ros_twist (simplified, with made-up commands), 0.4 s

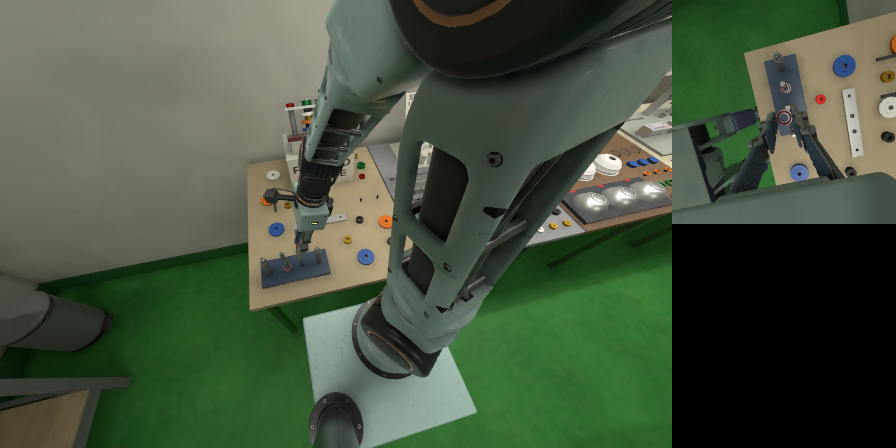R 297 144 170, -2 25 -97, 100 4 -1, 25. Base. Camera -11 118 704, 54 -13 -83, -23 -97 0

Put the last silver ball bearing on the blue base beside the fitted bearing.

twist: {linear: {x: 0.012, y: 0.028, z: -0.024}, angular: {x: 0.00, y: 0.00, z: -0.06}}
gripper: {position: 0.016}
cmd_vel: {linear: {x: 0.000, y: 0.000}, angular: {z: 0.000}}
